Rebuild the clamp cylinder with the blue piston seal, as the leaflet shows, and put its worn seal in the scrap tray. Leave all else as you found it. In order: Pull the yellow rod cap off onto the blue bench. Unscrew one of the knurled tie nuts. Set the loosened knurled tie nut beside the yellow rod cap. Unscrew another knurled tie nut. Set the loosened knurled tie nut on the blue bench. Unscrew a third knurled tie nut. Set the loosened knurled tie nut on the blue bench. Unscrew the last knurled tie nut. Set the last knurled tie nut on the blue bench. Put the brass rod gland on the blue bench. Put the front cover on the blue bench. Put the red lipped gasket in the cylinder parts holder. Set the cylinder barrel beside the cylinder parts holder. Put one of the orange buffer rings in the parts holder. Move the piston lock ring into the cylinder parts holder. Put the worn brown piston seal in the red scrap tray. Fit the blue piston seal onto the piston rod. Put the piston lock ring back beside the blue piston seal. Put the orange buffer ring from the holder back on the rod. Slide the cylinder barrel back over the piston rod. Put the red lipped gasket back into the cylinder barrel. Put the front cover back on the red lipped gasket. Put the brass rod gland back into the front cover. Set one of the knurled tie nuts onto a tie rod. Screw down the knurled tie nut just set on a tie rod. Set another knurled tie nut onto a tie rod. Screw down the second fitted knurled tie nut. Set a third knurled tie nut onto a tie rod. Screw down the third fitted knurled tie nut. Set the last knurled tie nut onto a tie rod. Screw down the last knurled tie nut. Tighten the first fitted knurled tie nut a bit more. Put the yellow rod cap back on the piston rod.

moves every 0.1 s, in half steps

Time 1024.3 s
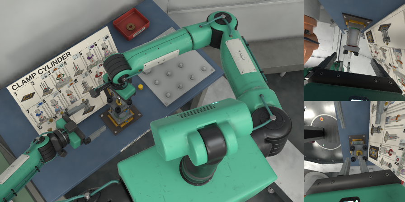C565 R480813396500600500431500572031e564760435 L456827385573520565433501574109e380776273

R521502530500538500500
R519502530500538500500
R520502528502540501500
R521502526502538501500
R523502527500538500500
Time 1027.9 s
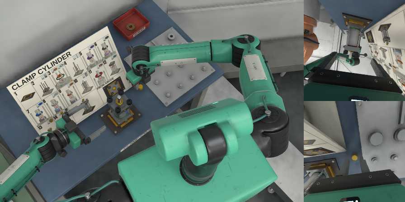C565 R498856433499600501577500564031e590784430 L456827385573520565433501574109e380776273

R503506499
R503508499
R504510499501500498500
R504512499
R502512501
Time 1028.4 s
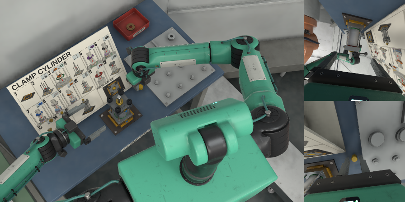C565 R498859433500600501577499564031e589785430 L456827385573521565433501574109e380776273

R500510500
R500508500
R501508498
R503506499
hold
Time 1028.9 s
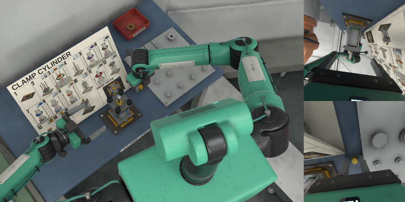C565 R498862433500600501577499564031e588786429 L456827385573520565433501574109e380776273

hold
hold
R503498499500500500469
hold
hold
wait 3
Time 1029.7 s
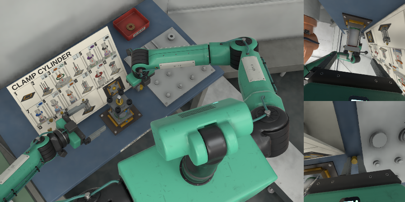C565 R498862433500600501577499564019e588786429 L456827385573520565433501574109e380776273

R503486499
R503472499
R501454498e502476511
R501438498
R503424499
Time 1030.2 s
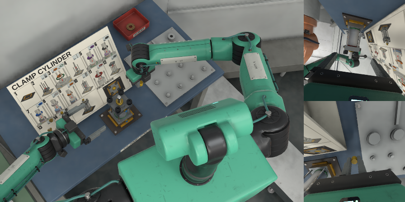C565 R498851433500600501577499564019e589782431 L456827385573520565433501574109e380776273

R503416499
R503414497
R504416495
R500418487
R497420478
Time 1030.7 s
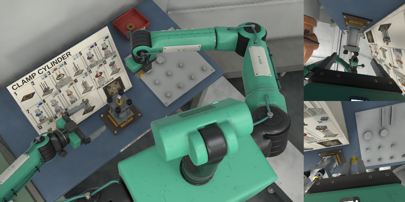C565 R498829431500600501577499564019e591773434 L456827385573520565433501574109e380776273

R498426461
R498428451
R494436443
R484444442
R467458440
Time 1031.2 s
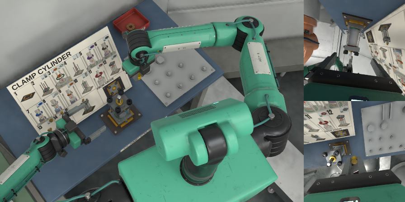C565 R495813418500600501577499564019e586767436 L456827385573521565433501574109e380776273

R453472440
R443484436
R442492436
R449498445
R462506456
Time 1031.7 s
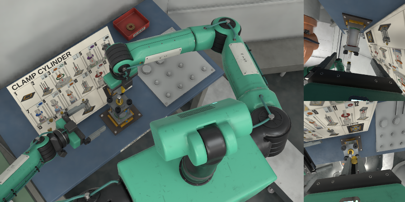C565 R480810403501600501577499564019e568767435 L456827385573520565433501574109e380776273

R481514475
R496518492
R504512501
hold
R503500499
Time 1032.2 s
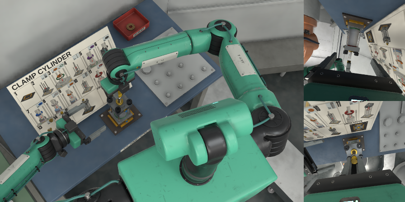C565 R479813401500600501577499564019e564769434 L456827385573521565433501574109e380776273

hold
hold
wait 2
R502500501
R502504501
R502506501
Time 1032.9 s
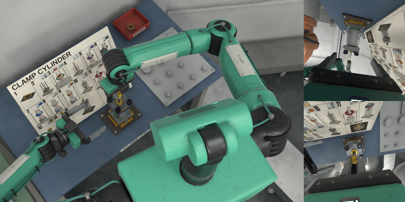C565 R478814401500600501577499564019e564769434 L456827385573520565433501574109e380776273

R503508499
R503508497499500502500
R503506497
R503504499
hold
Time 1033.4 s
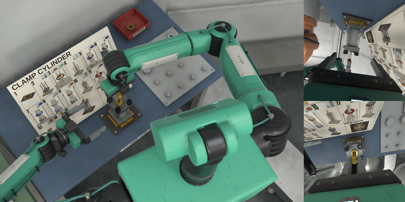C565 R478816401500600500577500564019e565770433 L456827385573520565433501574109e380776273

R503502499
R503500499
hold
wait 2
R502500501
R502502501502502501500
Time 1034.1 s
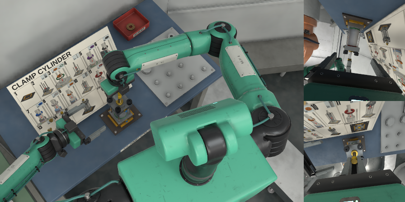C565 R478816401500600501577500564019e565771433 L456827385573520565433501574109e380776273

hold
hold
R503500499
hold
R502500501
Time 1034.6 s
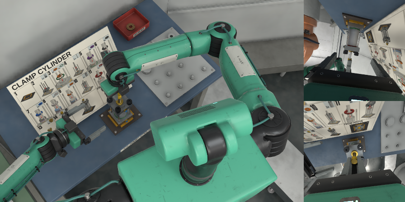C565 R478817401500600501578499563019e565771433 L456827385573520565433501574109e380776273

R502500501
hold
R503500499
R503500499
R503502499
R503502497
R503502497
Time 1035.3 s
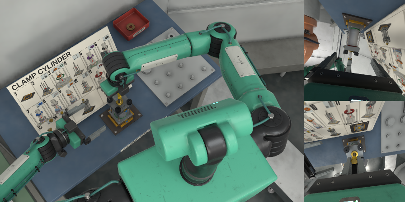C565 R478818401500600501578499563019e565771433 L456827385573520565433501574109e380776273

R504502499
R503502499
R503500499
R503500499
R502500501
hold
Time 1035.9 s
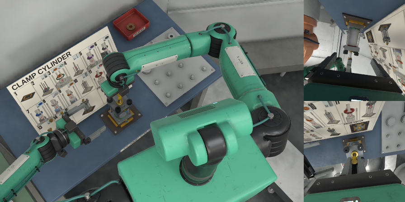C565 R478818401500600501578499563019e565772433 L456827385573520565433501574109e380776273

R502500501
R503500499
R503502497
hold
R504500499
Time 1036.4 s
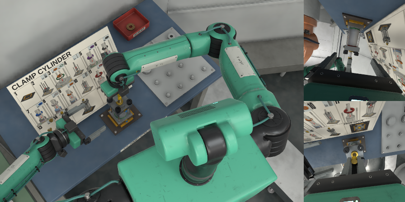C565 R478819401500600501578499563019e565772433 L456827385573520565433501574109e380776273

hold
R502500501
hold
R503502499
hold
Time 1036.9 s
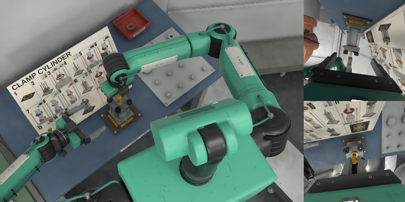C565 R478819401500600501578500563019e565772433 L456827385573520565433501574109e380776273

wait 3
R503500499
R503502499
hold
R504502499
hold
R504504499
hold
hold
R504506499
hold
R502508501
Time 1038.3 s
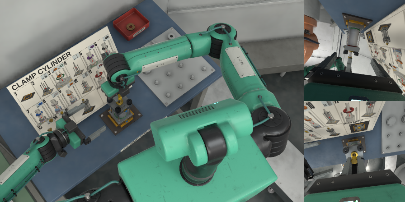C565 R478820401499600501578500563019e565772433 L456827385573520565433501574109e380776273

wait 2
R503508499
hold
R502510501
hold
R502498501
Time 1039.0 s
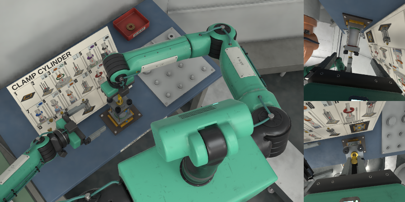C565 R478820401500600501578499563019e565772433 L456827385573520565433501574109e380776273

hold
R503500499
hold
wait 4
R503498499
R504496499
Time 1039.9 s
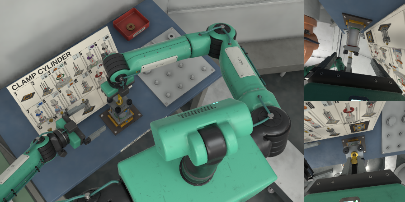C565 R478820401500600501578499563019e565772433 L456827385573520565433501574109e380776273

R504494501
R502494501
R503494499
R503494499
R503494499
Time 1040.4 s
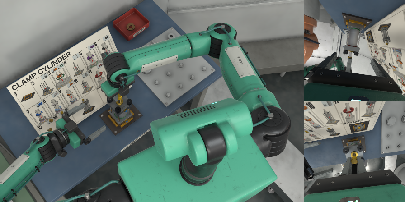C565 R478819401500600501578500563019e565772433 L456827385573520565433501574109e380776273

hold
hold
R503496499
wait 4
R503498499
R503500499
hold
R503500499
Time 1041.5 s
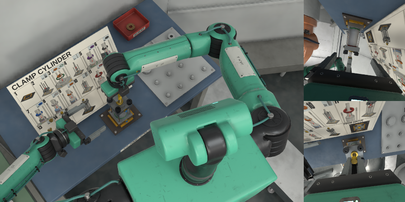C565 R478819401500600501578500563019e565772433 L456827385573520565433501574109e380776273

hold
hold
R504498499
R504500499
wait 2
R502500501
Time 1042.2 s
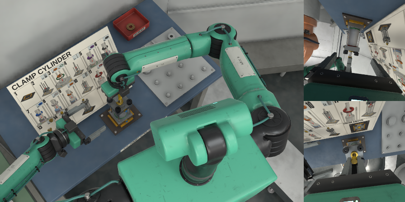C565 R478820401500600501578500563019e565772433 L456827385573520565433501574109e380776273

hold
R503500499
R503502499
R503504499
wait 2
R504506501
hold
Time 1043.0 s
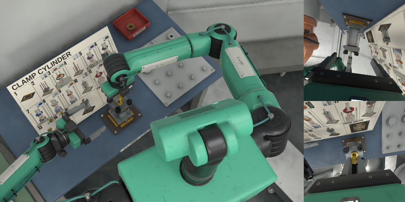C565 R478820401500600501578500563019e565772433 L456827385573520565433501574109e380776273

R503498499
hold
hold
hold
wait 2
R502498501500500500526
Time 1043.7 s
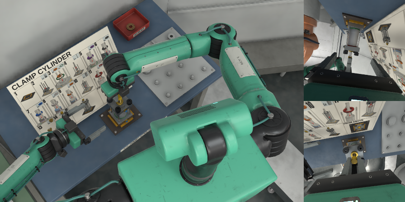C565 R478820401500600501578499563019e565772433 L456827385573520565433501574109e380776273

hold
hold
hold
hold
hold
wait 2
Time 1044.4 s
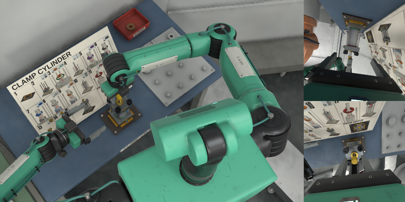C565 R478820401500600501578499563045e565772433 L456827385573520565433501574109e380776273

R504498499500500500515
R503488499
R502474501500500500522
R502458501
R506448502500500500531
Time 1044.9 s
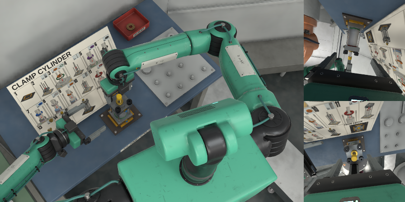C565 R478814401500600501578499563090e565770433 L456827385573520565433501574109e380776273

R520442505
R537442510e530454517
R556458515e552448520
R570476517e568464517
R576486519
